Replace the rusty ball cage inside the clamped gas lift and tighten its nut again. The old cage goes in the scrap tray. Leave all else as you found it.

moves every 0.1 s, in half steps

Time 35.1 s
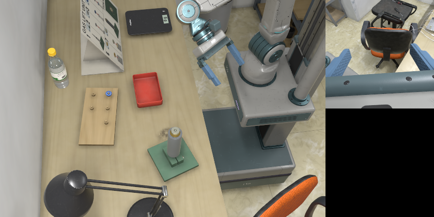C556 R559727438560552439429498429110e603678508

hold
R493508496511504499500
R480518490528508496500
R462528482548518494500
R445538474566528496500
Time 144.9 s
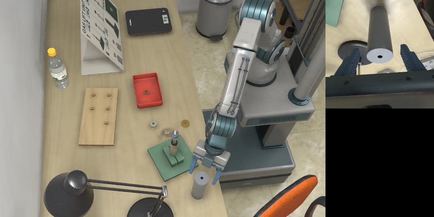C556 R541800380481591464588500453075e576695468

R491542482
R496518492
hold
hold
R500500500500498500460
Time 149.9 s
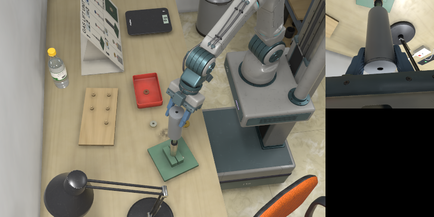C556 R516757413472591470572500431049e588681495

hold
hold
R501516503498500499500
R501536503
R501550503501500498500
R500554500
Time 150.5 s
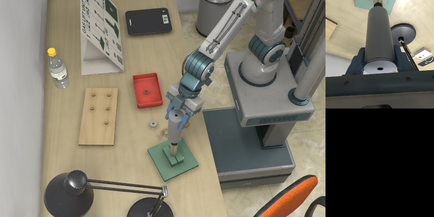C556 R515764413473591470572499431049e587682494

R502558501
R502558501
R502558501501500498500
R502556501
R502546501
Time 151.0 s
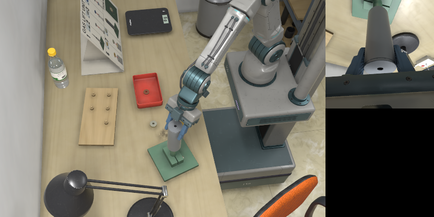C556 R515780413473592470572498431049e581685490

R502534501
R501522503
R501516503
R502506501
hold
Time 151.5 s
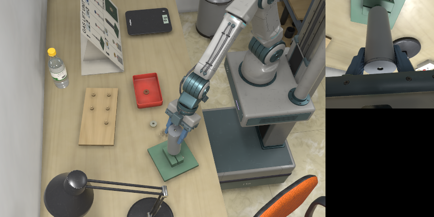C556 R516787413473592470572499431049e579686488

hold
R500496500
R500498500
R500506500
R500514500
R500518500
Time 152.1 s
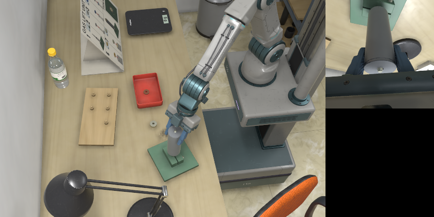C556 R516789413473592470572499431049e578686488

R500516500498500499526
R500510500
hold
hold
hold
hold
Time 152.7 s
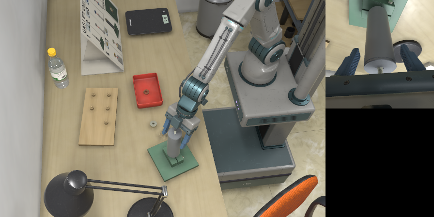C556 R516791413473591470572498431075e577687487

R500478500
R499450502
R503422511502500501500
R507412523503502499475
R518436556505504497500
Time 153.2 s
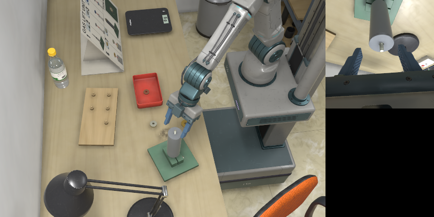C556 R517775416474592471572498430052e584683492

R529472589505506497500
R535508603505508497500
R535530601505508497500
R530556591504510499500
R527572582503510497500
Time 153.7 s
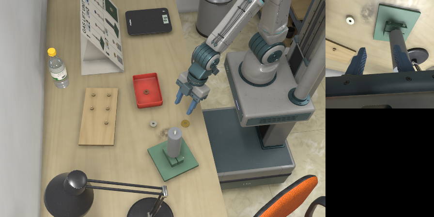C556 R525782442473593476566500425050e598679503

R523588566507510490500
R519598552514510481500
R517602539520510475500
R516600530522508471500
R512600521521506473500
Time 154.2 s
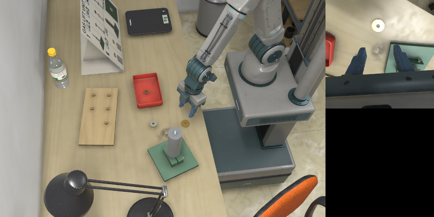C556 R530808453491599492560499420050e583683497

R508596513518504476500
R506576508511504485500
R503550505504502493500
R502524501
hold
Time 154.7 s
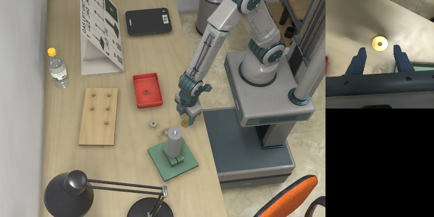C556 R531823455500600499558499419050e568691489

R500500500
hold
R500502500
R500514500
R500526500
R499534497
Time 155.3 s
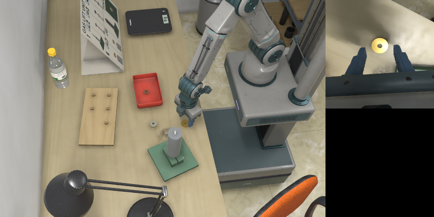C556 R531826455500600499558499419050e566692487

R501534498
R501528498
R500518500
R500508500
hold
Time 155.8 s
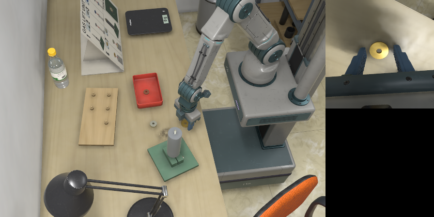C556 R531832454500600499558499419050e562695484

hold
R499500502500500500460
R499500502500500500460
R500500500500500500465
hold
R500500500
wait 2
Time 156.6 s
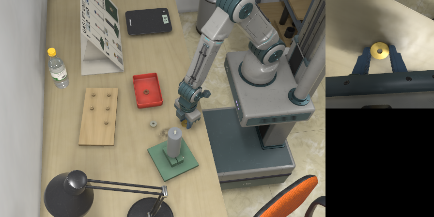C556 R531832454500600499558499419034e562695484

R500484500
R500468500
R499462502
R500468500
R500482500
